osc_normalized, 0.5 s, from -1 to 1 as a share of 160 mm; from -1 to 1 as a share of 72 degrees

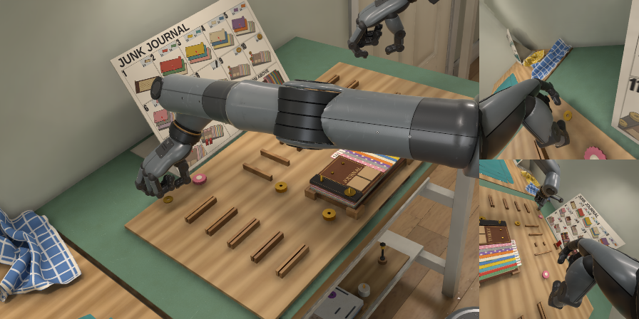R 442 -163 993, 0 0 -100, 91 42 1, 21, tips 17 21 107, 26 72 109, 6 44 75, -13 41 67. L 742 251 839, 1 1 -100, -53 -85 -1, 18, tips 17 -23 108, 26 -70 109, 6 -43 75, -13 -40 67. Base. Camera 58 865 1581, 49 -63 -61, -84 -52 -14

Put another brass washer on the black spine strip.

[0.000, 0.000, 0.000, 0.000, 0.000, 0.000, 0.57, 0.000, 0.000, 0.000, 0.000, 0.000, 0.000, 0.000, 0.000, 0.000, 0.000, 0.000, 0.000, 0.030, 0.017, -0.077, 0.000, 0.000, 0.000, 0.63, 0.000, 0.000, 0.000, 0.000, 0.000, 0.000, 0.000, 0.000, 0.000, 0.000, 0.000, 0.000, 0.000, 0.000, 0.000]
